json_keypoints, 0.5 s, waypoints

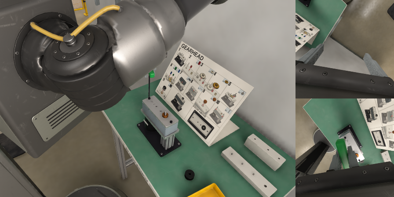R 420 -139 1116, 1 2 -100, 73 -68 -1, 17. L 582 188 1256, 0 0 -100, 0 100 0, 110. Base. Camera -92 -473 1554, 61 41 -68, 55 -83 0
{"right": {"points": [419.3, -141.7, 1235.6, 406.4, -126.8, 1115.8, 433.7, -152.0, 1115.5]}, "left": {"points": [582.4, 188.2, 1376.5, 582.4, 253.2, 1256.4, 582.4, 123.2, 1256.5]}, "base": [0.0, 0.0, 0.000]}

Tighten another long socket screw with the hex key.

{"right": {"points": [418.8, -142.4, 1230.8, 412.3, -133.3, 1110.9, 427.0, -146.9, 1110.8]}, "left": {"points": [582.4, 188.1, 1376.4, 582.4, 253.1, 1256.4, 582.4, 123.1, 1256.5]}}
